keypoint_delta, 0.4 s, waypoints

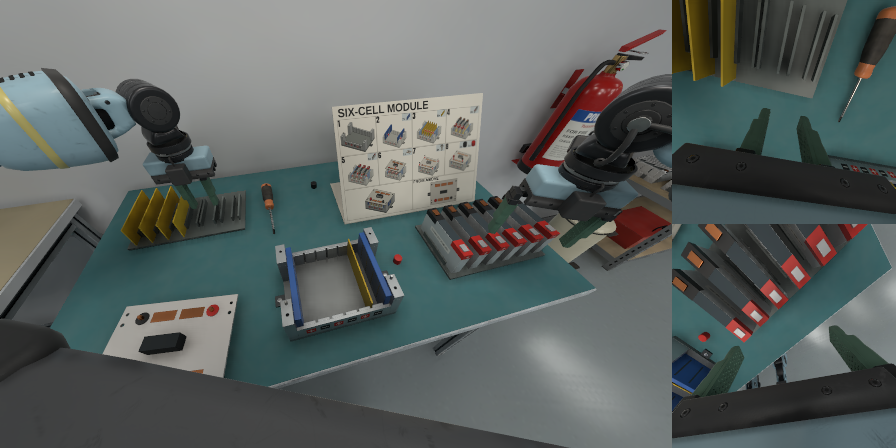R 355 313 264, 0 100 -1, 96 0 -27, 110. L -310 352 394, 1 100 -1, 97 0 25, 36. Base. Head 9 48. Camera 475, 0 74 67, 100 0 0

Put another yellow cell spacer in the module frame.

R500500500 L391511547498501502498501502 B500500500
